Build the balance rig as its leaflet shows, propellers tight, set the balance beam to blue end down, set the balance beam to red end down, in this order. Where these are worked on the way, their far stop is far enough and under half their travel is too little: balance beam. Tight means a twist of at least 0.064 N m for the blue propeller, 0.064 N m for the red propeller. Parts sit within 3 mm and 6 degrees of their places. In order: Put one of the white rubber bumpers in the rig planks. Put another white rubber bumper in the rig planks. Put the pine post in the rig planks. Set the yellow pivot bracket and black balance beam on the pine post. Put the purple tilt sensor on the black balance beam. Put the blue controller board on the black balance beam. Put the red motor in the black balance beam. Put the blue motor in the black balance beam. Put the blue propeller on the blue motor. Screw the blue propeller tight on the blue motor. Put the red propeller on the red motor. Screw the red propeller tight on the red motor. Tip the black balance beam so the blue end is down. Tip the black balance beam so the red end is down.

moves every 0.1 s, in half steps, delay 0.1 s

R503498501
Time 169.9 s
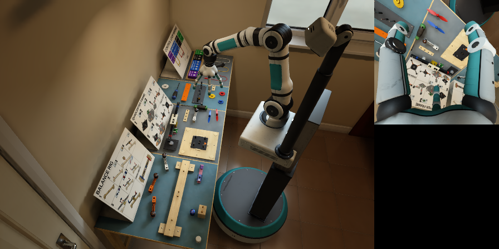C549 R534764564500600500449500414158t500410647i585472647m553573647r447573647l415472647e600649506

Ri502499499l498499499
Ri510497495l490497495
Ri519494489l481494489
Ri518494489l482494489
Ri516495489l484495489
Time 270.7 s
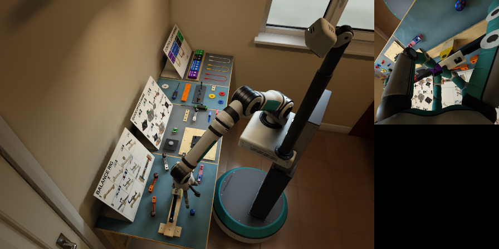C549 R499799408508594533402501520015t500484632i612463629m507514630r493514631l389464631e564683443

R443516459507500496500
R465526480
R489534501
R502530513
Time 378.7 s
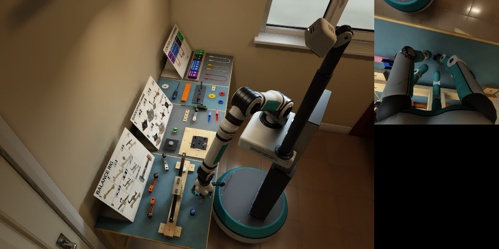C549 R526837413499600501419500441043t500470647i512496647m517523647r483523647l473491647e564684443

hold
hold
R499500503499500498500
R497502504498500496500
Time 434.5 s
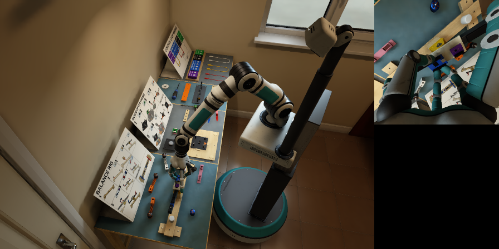C549 R493806423492594468402498519022t500481645i611464630m510516645r491516645l390464631e562671467

hold
hold
R502508499
R502510499
hold
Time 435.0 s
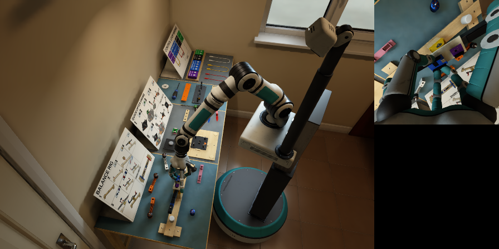C549 R493806422492594468402498519022t500481645i611464630m510516645r491516645l390464630e562671467

R502508499
R502508499
R502508499
hold
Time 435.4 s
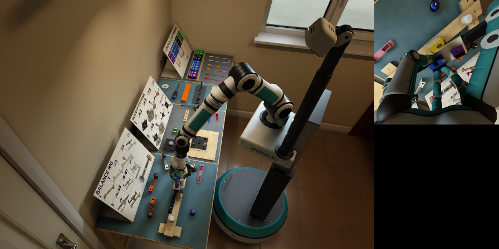C549 R493807422492594468402498519022t500481645i611464630m510516645r491516645l390464631e561672466

hold
R502510499
R503510496
R503512496
hold
R503514496
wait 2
R501510497
R502506499
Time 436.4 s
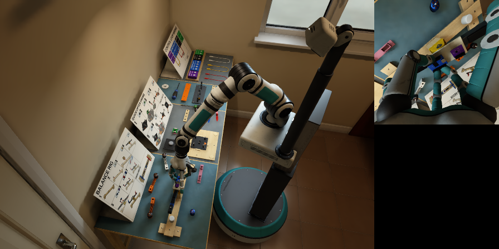C549 R493807422492594468402498519022t500481645i611464630m509516644r491516645l390464631e561672466

R503502501
R503500501
R503500501
hold
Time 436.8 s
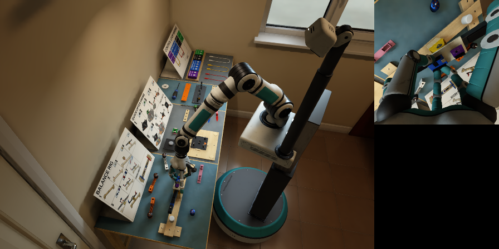C549 R493807422492594468402498519022t500481645i611464630m509516645r491516645l390464631e561672466

R503500501
hold
Rt500519488m492485491r508485491l499499499
Rt500507496m497495497r503495497l499500500
R503498501t500499500i500501500m500501500r499500500l500501500
Ri500501500l501500500
Ri500499500m501500500r500501500
Rt500500499i501499499m501500500
Rt500498500m502502500r498502500
Rt500492500m505506500r494506500l497499499
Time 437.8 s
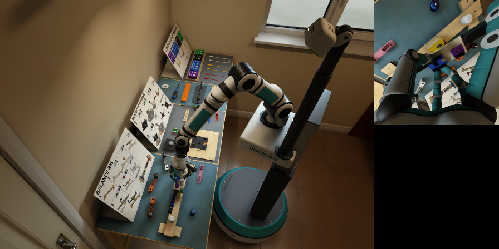C549 R493807422492594468402498519027t500478645i611464630m511518645r490518646l392465632e562671466

Rt500486501i501500500m509510501r490510501l499500500
Ri500500501m509509501l497499499
Rt500493501m506506501l498500499
Ri501500500
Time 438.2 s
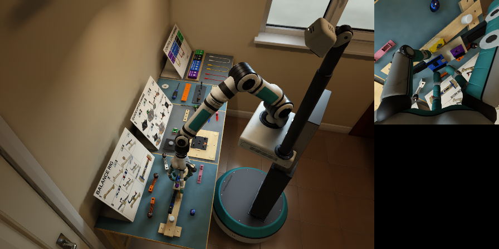C549 R493807422492594468402498519049t500466646i612463629m518526646r482526646l390464631e562671466

hold
Rl498499498
Rr499500500
hold
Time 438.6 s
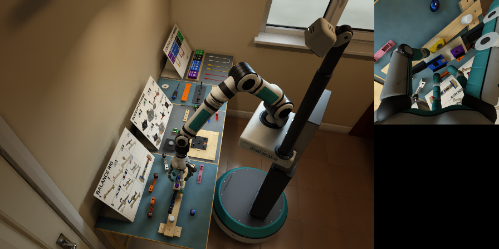C549 R493807422492594468402498519055t500464646i613463629m520529646r480529647l390464632e562671466

Rl499500499
R502496504
R502494504
R503488505
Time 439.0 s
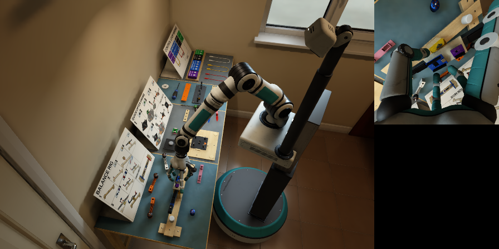C549 R493807422492594468402498519055t500464646i613463629m520529646r479529647l387463629e562671467

R504484507
R505478509
R505474509
R503470510
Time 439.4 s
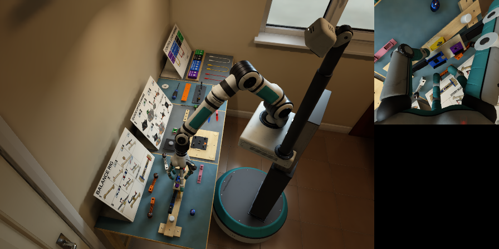C549 R493804424492594468402498519055t500464646i613463629m520529646r479529647l387464629e563669468

R503470510
R504468512
R506470512
R505480509
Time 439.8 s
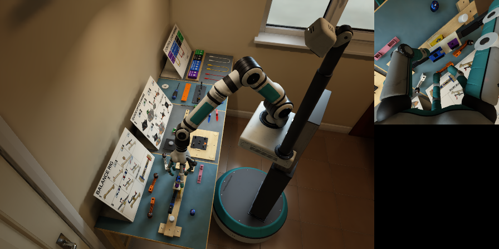C549 R493797426492594468402498519055t500464646i613463629m520529646r479529647l387464629e567666470

hold
hold
hold
B503494504
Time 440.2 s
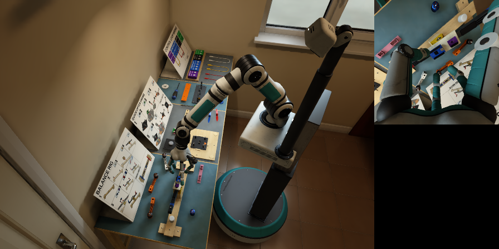C549 R493795427492594468402498519055t500464646i613463629m520529646r479529647l387464629e568665471

B507485512
B512474520
B518464527
B522456534
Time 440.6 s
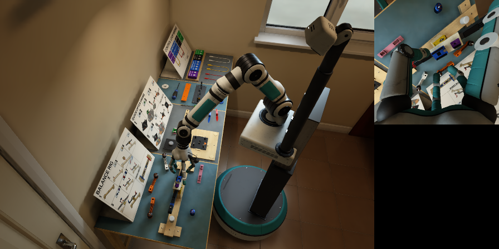C549 R496795428493594468401498515055t500464646i613463629m520529646r479529647l387464629e569664475

B525450539
B527446542
R502500499 B529444544
B529444544
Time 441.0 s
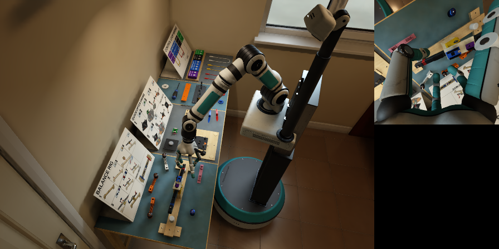C549 R504795437497594467400498504055t500464646i613463629m520529646r479529647l387464629e571665492

B528446542
B525450539
B522456535
B518464528
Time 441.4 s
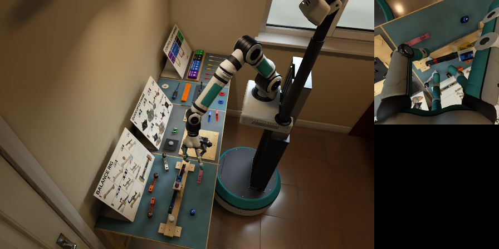C549 R512795448501594467400498491055t500464646i613463629m520529646r479529647l387464629e571665510

B513474521
B507484513
hold
hold
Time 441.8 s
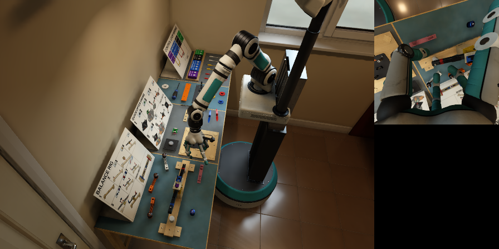C549 R515795453504594467401498484055t500464646i613463629m520529646r479529647l387464629e570665519

hold
hold
hold
hold
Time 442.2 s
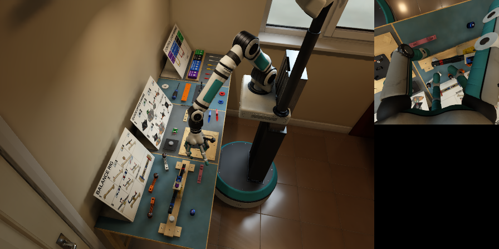C549 R516795453504594467401498484055t500464646i613463629m520529646r479529647l387464629e571665520

hold
hold
Rm501501500r500501500
Rt500491503i496502504m506508503r495508503l504501504
Rt500476505i487504510m517522505r484522505l513504510
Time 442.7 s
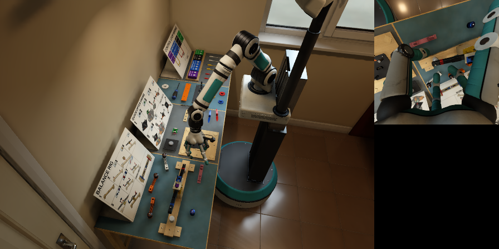C549 R515795453504594467401498484056t500464646i613463629m521529646r479529647l387464629e571665520

Rt500459503i478507515m525533503r474535502l522507515
Rt500457498i477507514m526535498r474536497l523507514
Rt500471496m518525495r482525495
Rt500483496
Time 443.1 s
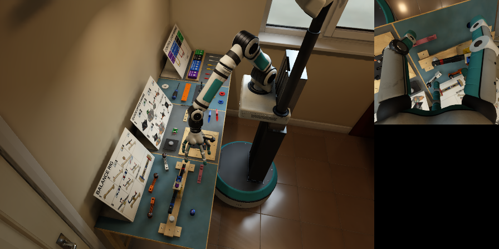C549 R515795453504594467401498484145t500419650i591470644m547564650r453565650l409470644e571665520

hold
hold
R501498520503502501500t500504500i497501500m499499500r501499500l503501500
R499496538504506500500t500508500i494502500m497496500r503496500l506502500
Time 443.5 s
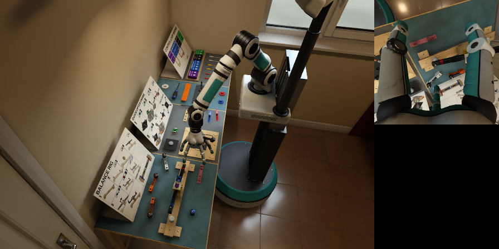C549 R515795454503594467401498484158t500408647i586472647m553572647r447572647l414472647e571665520

R497496555508510498500t500510500i491503500m495493500r505493500l509503500
R496498572511510499500t500510500i491503500m494492500r506492500l510503500
R493498584513512500500t500509499i490503499m494492499r506492499l510503499
R495498592513514500500t500507499i490503499m494492499r506492499l510503499
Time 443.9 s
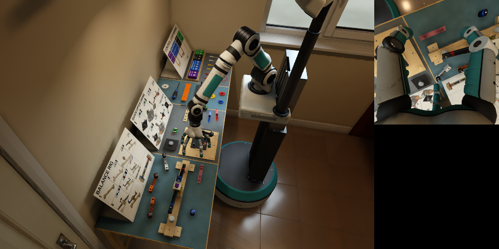C549 R514795467502596473400500491142t500421647i575475647m547564647r454564647l425475647e572662524

R493498596515514499500t500505500i490503500m494491500r506492500l510504500
R491498597515514499500t500505500i490503500m494491500r506492500l510504500
R492498594515516499500t500506500i490504500m493491500r506491500l511504500
R492498594515514499500t500508500i489504500m493491500r507491500l511504500
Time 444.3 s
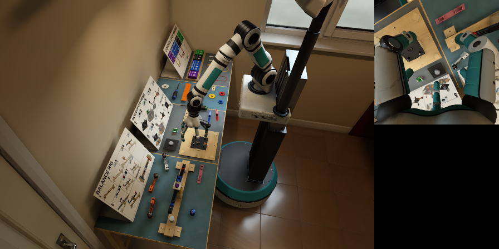C549 R512795488500599483400501502121t500429647i563479647m539554647r461554647l437480646e573659531

R492498594515514499500t500508500i489504500m493491500r507491500l511503500
R490498595513514500500t500509500i489504500m493490500r507491500l511503500
R492502594513514500500t500509500i489504500m493490500r507490500l511504500
R492502594513512500500t500509500i489504500m493490500r507490500l511504500
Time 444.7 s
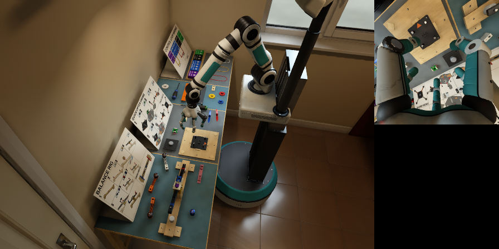C549 R510795509500600493401501513096t500439647i551484647m531543647r469544647l450484646e573657538

R491502597511510499500t500509500i489503500m493490500r507490500l511504500
R490502599509508500500t500509500i488503500m493490500r507490500l511503500
R490504599t500510500i488503500m493491500r507490500l511503500
R494506598t500511500i495502500m497496500r503495500l505501500
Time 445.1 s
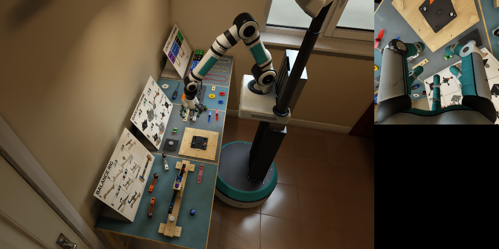C549 R507796531500600500402500520070t500450647i538488647m523531647r477532647l462488647e572656544

R495506597t500511500i495502500m497496500r503496500l505502500
R495504597t500511500
R495502597t500503499i494502498m496495498r504495498l505502498
R495502597t500511496i483506493m489486493r511485493l517506493
